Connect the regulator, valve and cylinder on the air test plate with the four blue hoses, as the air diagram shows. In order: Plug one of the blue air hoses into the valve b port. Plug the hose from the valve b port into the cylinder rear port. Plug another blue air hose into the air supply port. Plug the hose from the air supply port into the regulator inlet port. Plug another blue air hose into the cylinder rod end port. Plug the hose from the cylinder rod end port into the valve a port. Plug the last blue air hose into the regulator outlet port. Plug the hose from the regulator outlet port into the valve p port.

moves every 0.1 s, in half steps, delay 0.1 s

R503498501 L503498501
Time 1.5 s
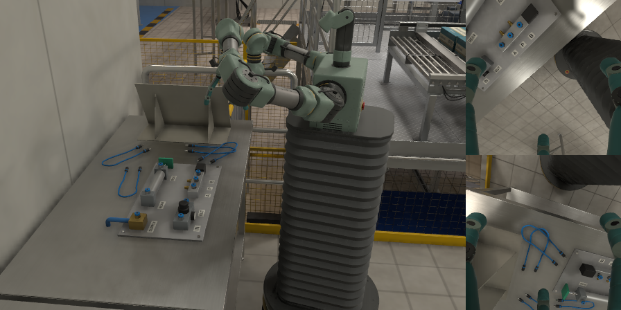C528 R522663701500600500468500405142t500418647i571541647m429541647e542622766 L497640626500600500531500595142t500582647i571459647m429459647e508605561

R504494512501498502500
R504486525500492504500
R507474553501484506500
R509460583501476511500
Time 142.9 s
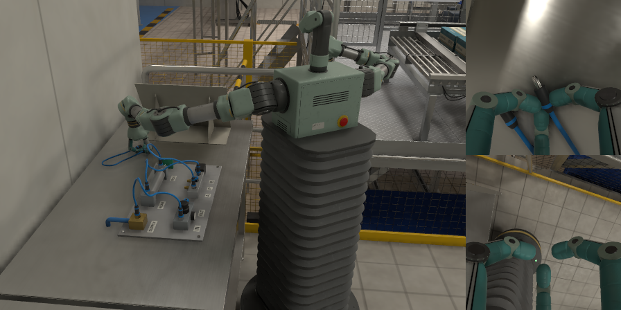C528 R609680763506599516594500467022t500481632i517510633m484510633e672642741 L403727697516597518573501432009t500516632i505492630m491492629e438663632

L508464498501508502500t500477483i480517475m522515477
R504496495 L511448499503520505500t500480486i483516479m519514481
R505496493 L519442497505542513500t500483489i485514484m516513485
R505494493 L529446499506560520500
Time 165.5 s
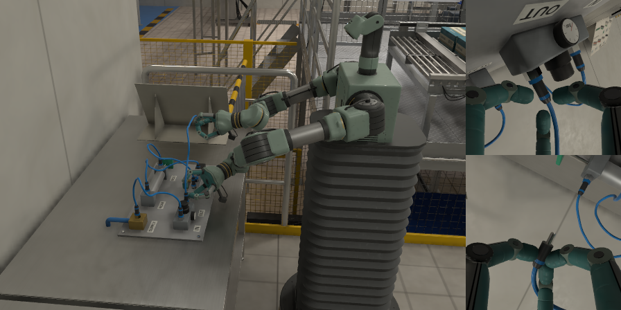C528 R466671642405524522476494403008t500485632i504508631m492508630e536672696 L461706578424518438564506423026t500520632i519490632m482490633e521654559

R505486513 L558436477e497438472
R505486513 L552424444e500408457
R504488512 L537416406e517404419
R504492507 L521412383e539426388
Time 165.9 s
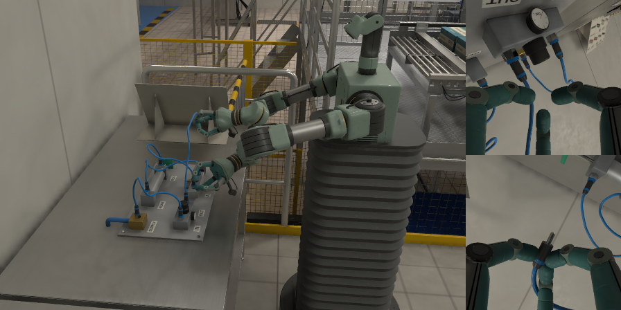C528 R466669644405524522476494403008t500485632i504508631m492508630e536672698 L470697575423518438563506423023t500519632i517491632m483490633e521644554

R503504485 L502412368e560448363
R502520461 L490414368e570454369
R500540426 L483418376e573460385
R497554403 L481426390e573476401
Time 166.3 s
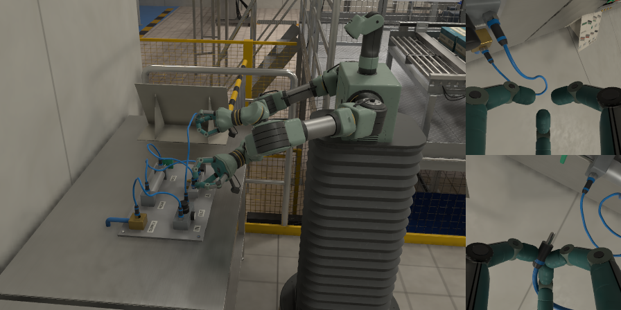C528 R466670642405524522476494403008t500485632i504508631m492508630e536672696 L471682553424518438564506423022t500519632i517491632m483490633e530632532

R496570392 L485442415e561490426
R497578398500498500500t500520486i483484480m518486482 L490458442
R500584421t500522484i481483477m521484478 L496474471
R501588450t500524482i479482473m523483475e513514443
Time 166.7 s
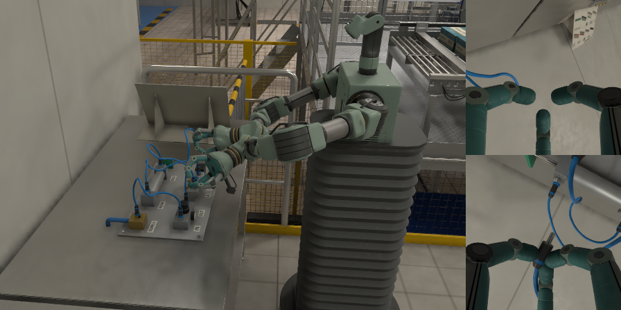C528 R465680626405523523475494403008t500485632i504508631m492508630e537674679 L468672537424518438564506424022t500519632i517491632m483490633e542628517

R503580476t500524480i478481471m524483473
R503568492
R504550498500498500500t500523482i479482473m522483475
R503534501t500520486i482484479m519485481
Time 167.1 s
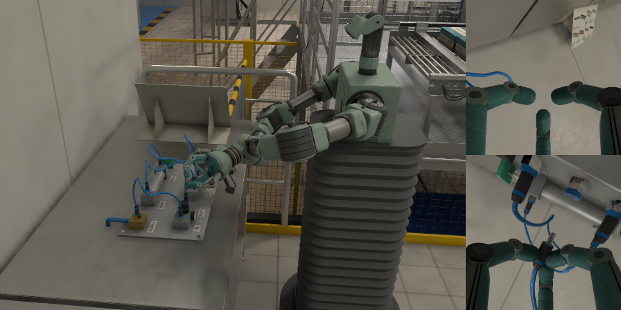C528 R464697617405523522476494403007t500486632i504508631m492508630e539678672 L468670534424518438564506423022t500519632i517491632m483490633e543628516

R503516501t500518487i484485482m517486483
R503504501
hold
hold
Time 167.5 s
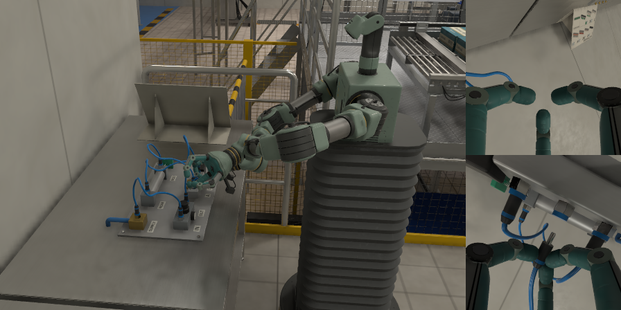C528 R464702616405523521477494403008t500485632i504508631m492508630e541679671 L468670534424518438564506423022t500519632i517491632m483490633e543628516

hold
hold
hold
L502498504
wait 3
R502502504
R503506505
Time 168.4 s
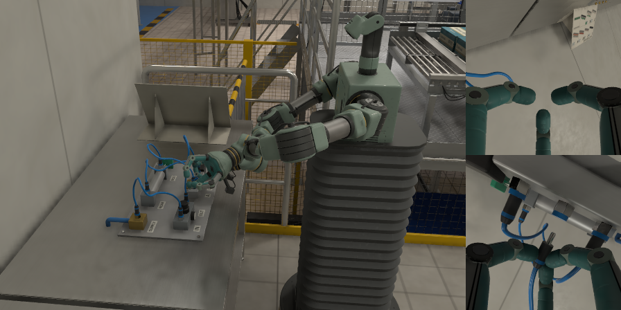C528 R464702617405523521477494403008t500485632i504508631m492508630e540679671 L467670534424518438564506423022t500519632i517491632m483490633e543628516

R503512505501500502500
R503516505
R502518504
R504518503
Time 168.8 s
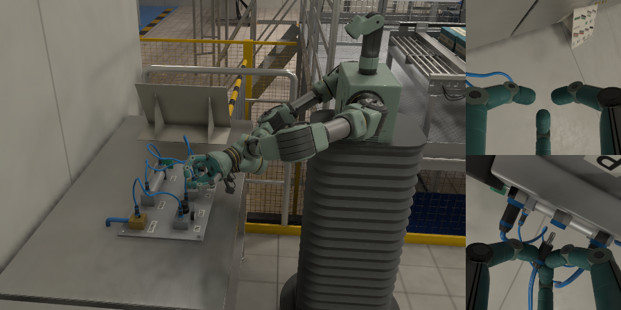C528 R464705617405523522477495403008t500485632i504508631m492508630e541680671 L467670534424518438564506423022t500519632i517491632m483490633e543628516

R504514503
R504510503
R504506503t500520486i483484480m518486481
Rt500522484i481483477m521484478
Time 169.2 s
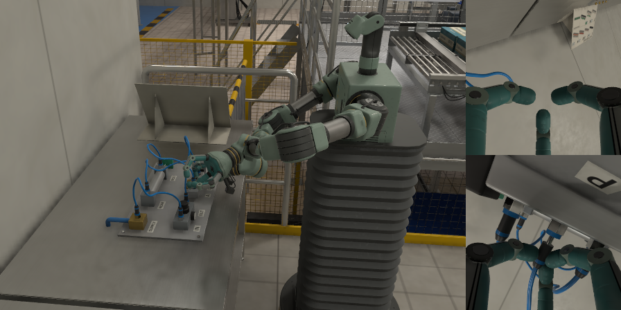C528 R464707617405522522477495403008t500485632i504508631m492508630e542681671 L467670534424518438564506423022t500519632i517491632m483490633e543628516

Rt500523481i479482473m523483474
Rt500524480i478481471m524482472 L502496504
hold
hold
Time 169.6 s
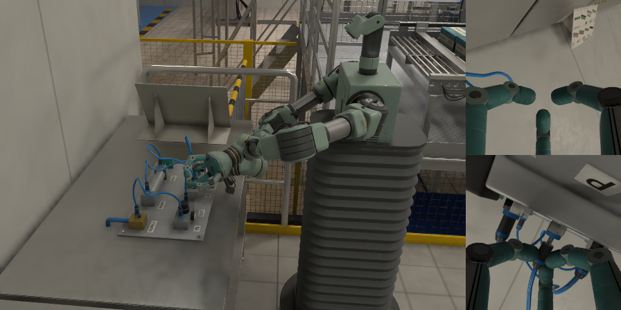C528 R464707617405522522477495403007t500486632i504508631m492508630e542681670 L467670534424518438564506423022t500519632i517491632m483490633e543628516

R504510503
R504516503
R504524503
R503524501e502500487
R504526503e502500490
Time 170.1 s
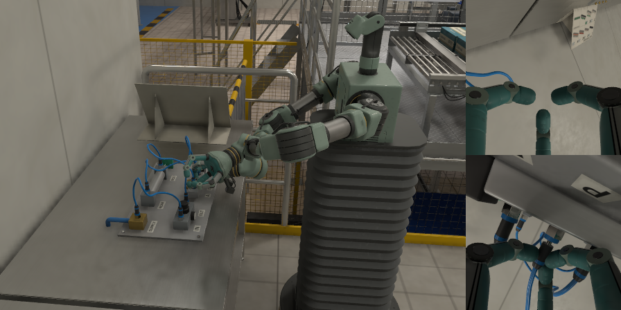C528 R464708617405522522477495403007t500486632i503508631m492508630e542682670 L468670534424518438564506423022t500519632i517491632m483490633e543628516

R504528503
hold
hold
R504512503
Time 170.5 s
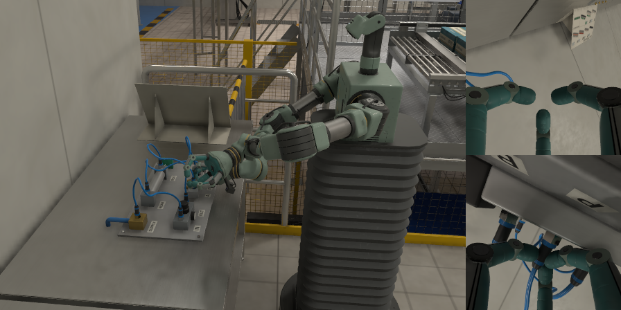C528 R464710617405521522477495403007t500486632i503508631m491508631e542681669 L468670534424518438564506423022t500519632i517491632m483490633e543628516

R504504503 L501498502
R504498503
R504492503
R504490503
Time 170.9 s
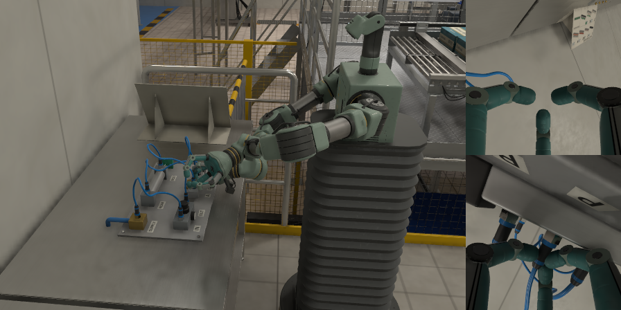C528 R464710617405522522477495403007t500486632i503508631m492508631e542681670 L467670534424518438564506423022t500519632i517491632m483490633e543628516

hold
R504494503t500522484i481483476m521485478
R504498503t500520485i483484478m520485480
Rt500522482i481483474m522484476
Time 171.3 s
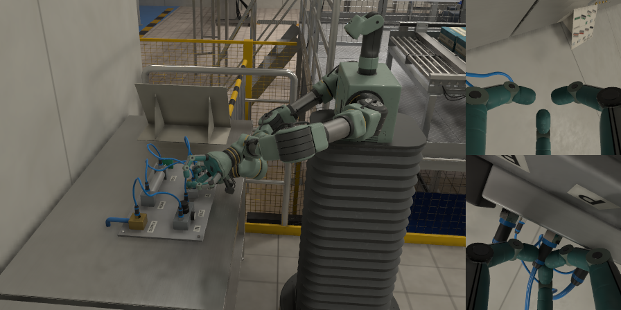C528 R464709617405523522477495403007t500486632i503508631m492508631e542682670 L467670534424518438564506423022t500519632i517491632m483490633e543628516

Rt500524480i479481470m524483472
Rt500522483i481483475m521484477
Rt500518487i485485481m518486483
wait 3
Rt500510494i491492491m510492492
Rt500501500i499500500m501500500
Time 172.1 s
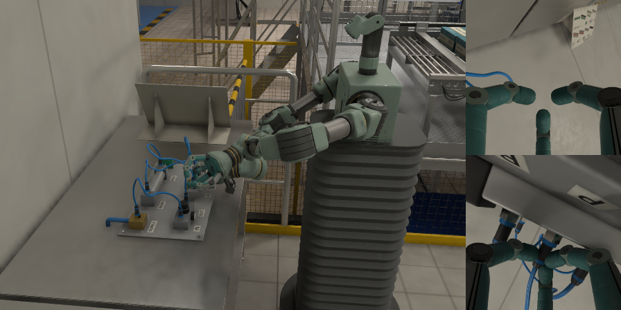C528 R464709617405523522477495403007t500485633i503508631m492508631e542682670 L467670534424518438564506423022t500519632i517491632m483490633e543628516

Rt500499500i501501500m499500500
Rt500497499i502501500m498501500
Rt500497499i503501499m497501499
Rt500495499i510503500m495501500
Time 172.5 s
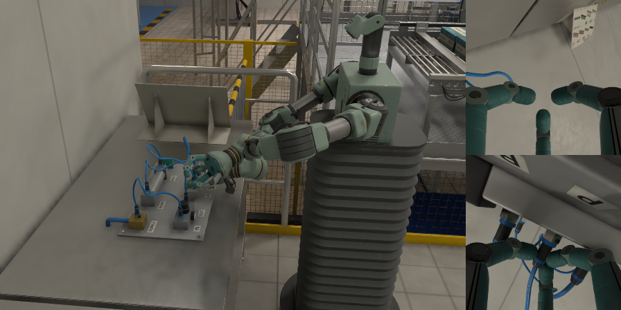C528 R464709617405523522477495403011t500483634i504510632m490509632e542682670 L468670534424518438564506423022t500519632i517491632m483490633e543628516

Ri512503501m494501501
Rt500499500i514503501m495500501
Rt500502500i513502502
Ri513501503m499499501
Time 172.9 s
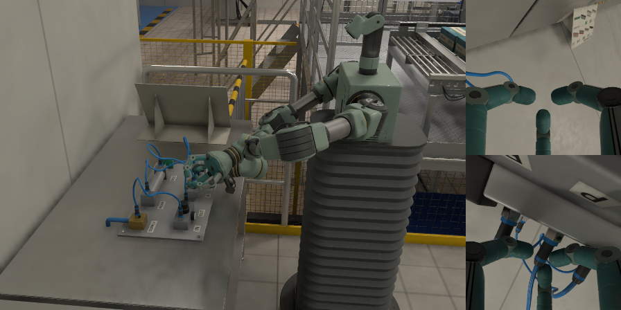C528 R464709617405523521477494403021t500479632i509512630m485510632e542681670 L468670535424518438564506423022t500519632i517491632m483490633e543628516

Ri513501504
Ri514500505
R504506500i514500505
R507504501i515499506
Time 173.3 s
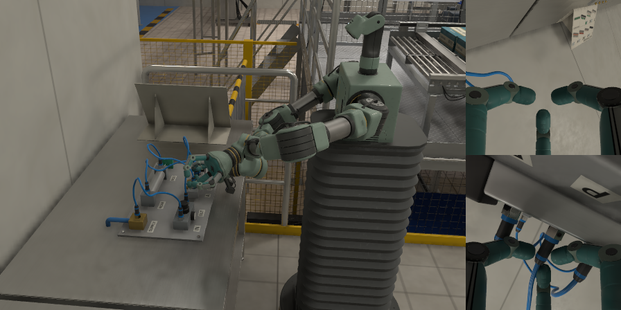C528 R464708617405523521477494403021t500481632i513511629m484510633e542681670 L468670534424518438564506423022t500519632i517491632m483490633e543628516

R517500498i515499505
R531492495i514499505
R546476497
R556454504e506514515
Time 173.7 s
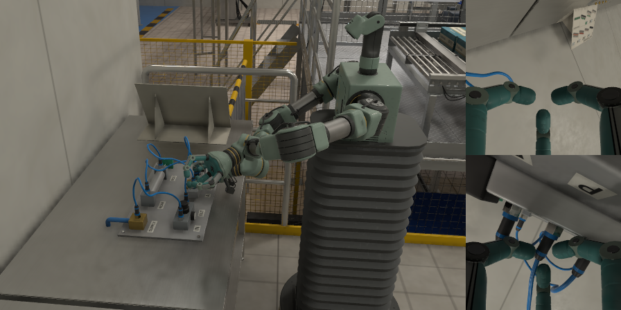C528 R465708617405523521477494403023t500481632i518510633m484510633e542682671 L468670534424518438564506423022t500519632i517491632m483490633e543628516

R556424521i496500499e500508530
R546398541i490500497e494500544
R531384560i490500497e489494553
R519380571i493500498e486486555
